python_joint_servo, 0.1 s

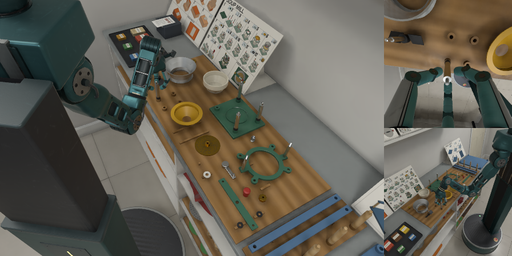R joints 14 22 109 17 -94 160, 522 -73 102, 0 0 -100, -97 -24 0, 28, tips 0 -21 153, 20 11 152, -20 12 152. Torso joints 655. Base. Camera -348 -338 864, 65 8 -76, 13 -99 0
arm.servo_j([0.237, 0.391, 1.895, 0.301, -1.638, 2.786])
arm.gripper.move(0.028)
arm.move_thumb(0.000, -0.021, 0.153)
arm.move_index(0.020, 0.011, 0.152)
arm.move_middle(-0.020, 0.012, 0.152)
torso.move(0.655)
base.move(0.000, 0.000, 0.000)

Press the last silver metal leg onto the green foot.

arm.gripper.move(0.020)
arm.move_thumb(0.000, -0.016, 0.153)
arm.move_index(0.016, 0.009, 0.152)
arm.move_middle(-0.016, 0.010, 0.152)
